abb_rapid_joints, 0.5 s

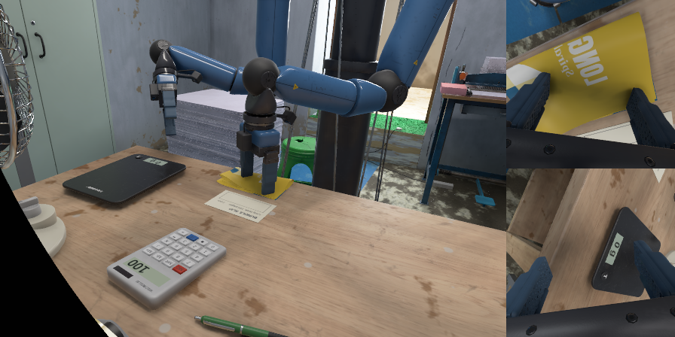R joints 60 -8 117 44 -114 4, 334 -370 84, 47 46 -76, 55 52 65, 94. L joints -42 13 91 1 -104 7, 402 -73 15, -1 0 -100, 57 82 -1, 88. Torso joints 722. Camera 1008 217 325, -83 -41 -39, -46 89 3
T_ROB_R: MoveAbsJ [59.7,-8.0,117.4,43.9,-113.7,3.7], vmax, fine, tool0;
T_ROB_R: g_MoveTo 93.6;
T_ROB_L: MoveAbsJ [-41.6,12.8,90.5,0.5,-103.6,7.1], vmax, fine, tool0;
T_ROB_L: g_MoveTo 87.6;
Set_torso [722.0];

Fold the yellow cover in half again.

T_ROB_R: MoveAbsJ [66.5,-6.1,113.4,40.7,-113.6,-1.6], vmax, fine, tool0;
T_ROB_L: MoveAbsJ [-50.1,22.0,76.1,-0.1,-98.5,6.7], vmax, fine, tool0;
T_ROB_L: g_MoveTo 88.0;
